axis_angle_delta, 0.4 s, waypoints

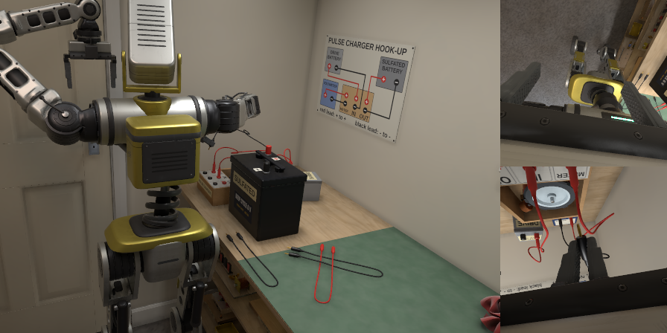R 467 -352 221, 17 -79 -58, 98 22 -1, 11. L 231 131 517, 0 0 -100, 0 -100 0, 110. Base. Camera -1066 282 754, 82 -45 -35, -45 -89 7

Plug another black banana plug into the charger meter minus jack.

right position: 0.5 2.3 -5.7; rotation: -0.96 -0.22 -0.19 18.7; gripper: 0.0
left position: 0.0 0.0 -0.1; rotation: -0.59 0.72 0.36 0.1
base: 0.0 0.0 0.0
